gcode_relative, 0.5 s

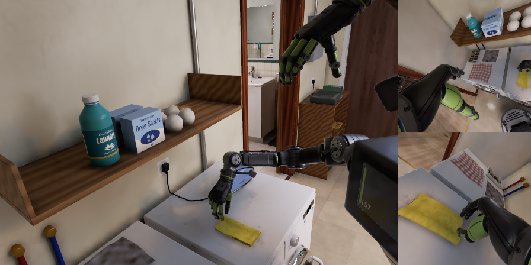R 442 -370 915, 1 2 -100, 70 72 2, 28, tips 15 25 124, 24 68 126, 7 68 125, -10 41 66, -22 39 59. L 294 -40 1517, 0 0 -100, -100 0 0, 96, tips 15 12 123, 21 -106 124, 4 -106 125, -13 -107 122, -28 -104 102. Camera 588 509 1644, -8 -92 -38, -99 12 -8

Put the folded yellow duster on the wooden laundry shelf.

T1 G91 G1 X1.5 Y-5.3 Z-41.1 A-0.4 B-0.2 C0.0 S44.4
T1 M100 (thumb) 0.0 -2.4 0.0
T1 M100 (index) 0.0 2.5 0.0
T1 M100 (middle) 0.0 2.5 0.0
